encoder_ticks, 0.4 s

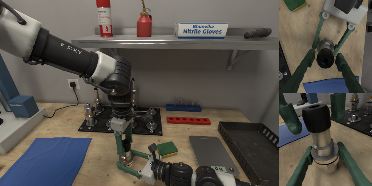R joints 82 29 -89 103 -1 -17 -120, 582 95 959, 44 84 -31, 88 -47 0, 60. L joints 151 3 -135 93 -45 33 -106, 580 92 1048, 0 0 -100, -96 27 0, 55. Torso joints 468. Camera 204 7 1490, 88 6 -46, 7 -100 0
2976,2374,1031,3216,2042,1857,681,60,3770,2079,511,3109,1535,2420,841,55,468

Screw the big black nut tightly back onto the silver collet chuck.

2977,2374,1031,3216,2041,1857,681,51,3725,2116,598,3095,1424,2383,1355,55,468
